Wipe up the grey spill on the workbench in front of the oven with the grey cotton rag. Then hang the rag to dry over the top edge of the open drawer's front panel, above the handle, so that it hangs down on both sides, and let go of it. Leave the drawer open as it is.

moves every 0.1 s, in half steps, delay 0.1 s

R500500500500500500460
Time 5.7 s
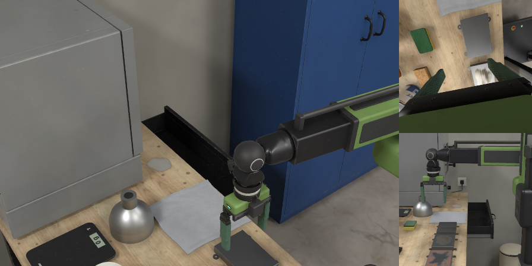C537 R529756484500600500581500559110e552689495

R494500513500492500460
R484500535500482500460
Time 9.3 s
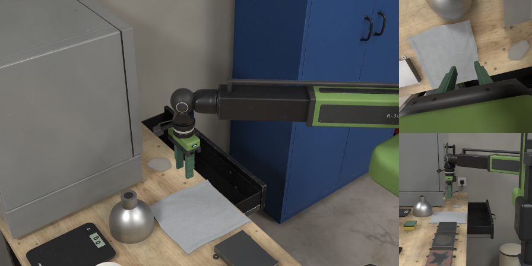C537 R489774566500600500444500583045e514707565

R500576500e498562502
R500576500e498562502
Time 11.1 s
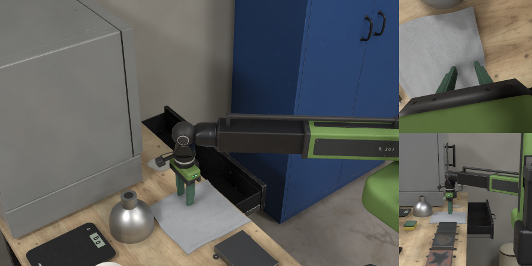C537 R489800566500600500444499583045e514733565

R500510500
R500510500
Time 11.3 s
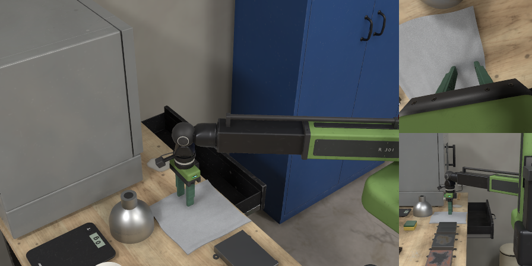C537 R489801566500600500444499583045e514734565

R498508500
R498506500
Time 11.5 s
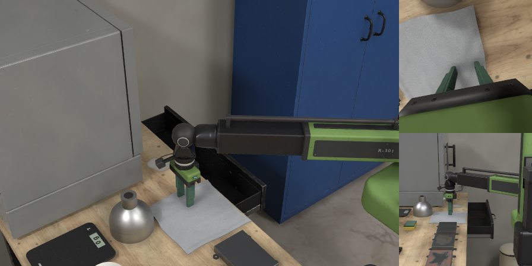C537 R489802566500600500444499583045e514735565

hold
hold
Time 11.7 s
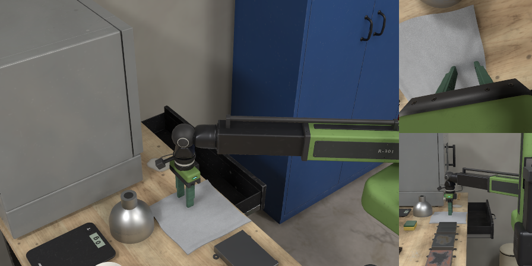C537 R489802566500600500444499583045e514735565

R500500500
hold
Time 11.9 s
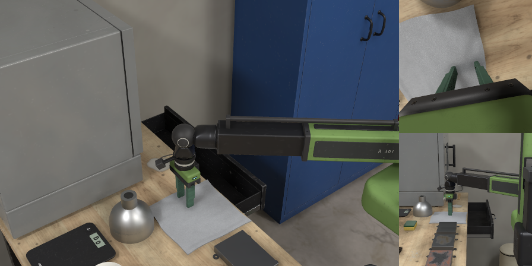C537 R489802566500600500444500583045e514735565

hold
hold
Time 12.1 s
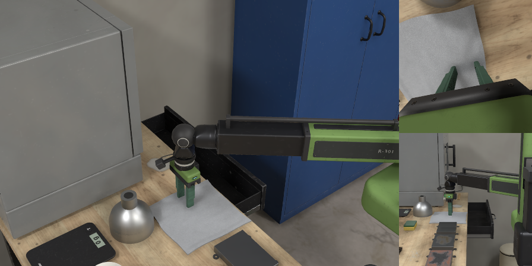C537 R489802566500600500444499583045e514735565

hold
R498500500500500500490
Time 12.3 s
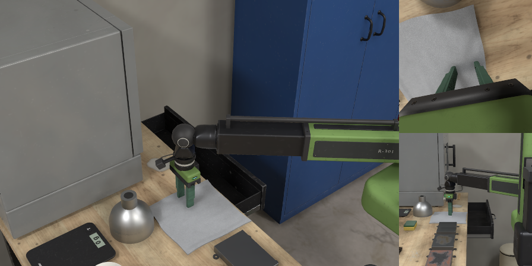C537 R489802566500600500444499583045e514735565

R498500500500500500490
R498500500500500500490
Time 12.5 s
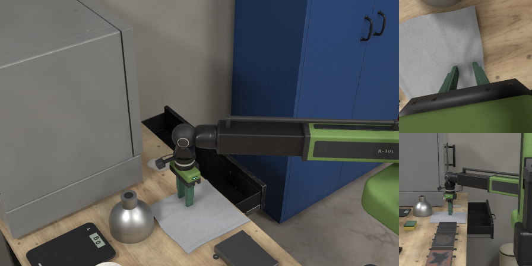C537 R489802566500600500444499583035e514735565

R500500500500500500490
R500500500500500500490
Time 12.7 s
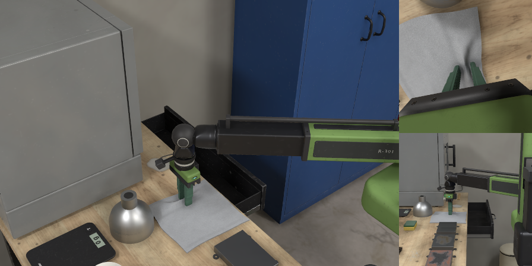C537 R489802566500600500444499583025e514735565

R500500500500500500490
R500500500500500500491
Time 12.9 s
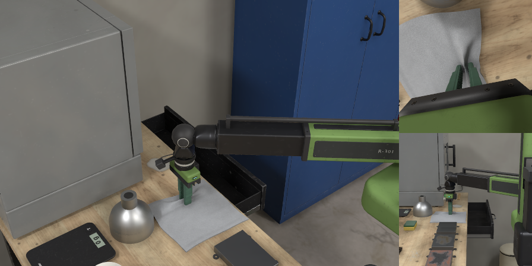C537 R489802566500600500444499583015e514735565

R500500500500500500492
hold
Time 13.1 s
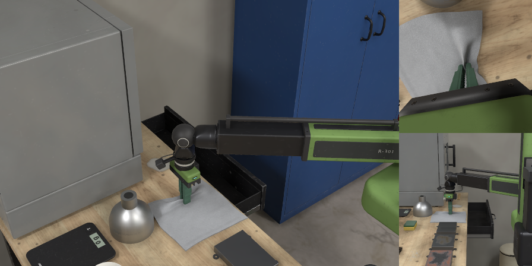C537 R489802566500600500444499583006e514735564

hold
hold
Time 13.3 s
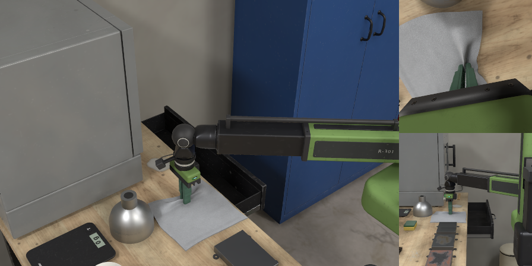C537 R489802566500600500444499583006e514735564

hold
hold
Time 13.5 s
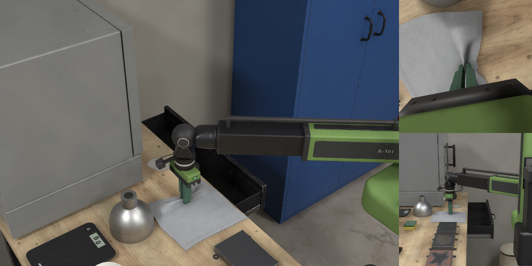C537 R489802566500600500444499583006e514735564

hold
hold
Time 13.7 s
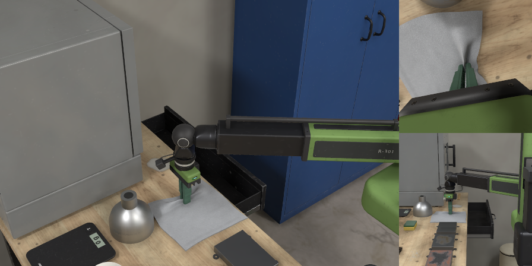C537 R489802566500600500444499583006e514735564

hold
hold
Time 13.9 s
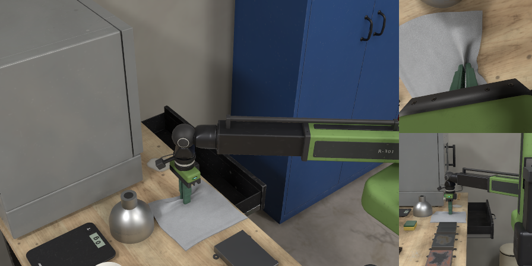C537 R489802566500600500444499583006e514735564

hold
hold
